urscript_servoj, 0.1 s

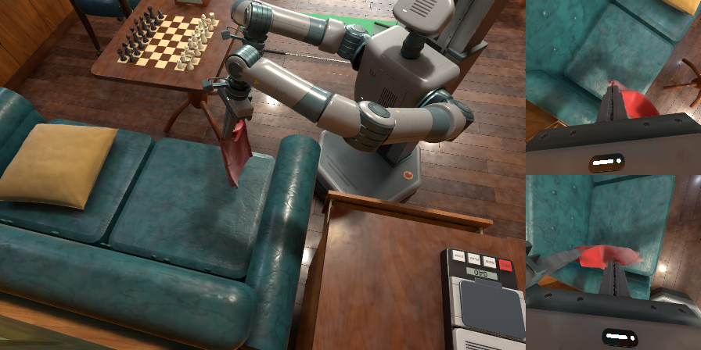R joints 107 42 -69 109 -88 96 117, 613 -175 872, 44 19 -88, -63 -63 -46, 2. L joints 118 0 -92 60 102 -89 58, 710 -91 866, 30 -8 -95, -6 -100 6, 2. Torso joints 319. Camera 885 471 1604, -22 -44 -87, -85 52 -5
servoj([1.8714, 0.7339, -1.2020, 1.9092, -1.5318, 1.6772, 2.0390]) # right
rq_move(251) # right
servoj([2.0532, -0.0020, -1.6016, 1.0468, 1.7741, -1.5608, 1.0122]) # left
rq_move(251) # left
set_torso([0.319])

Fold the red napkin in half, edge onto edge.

rq_move(255) # right
rq_move(255) # left
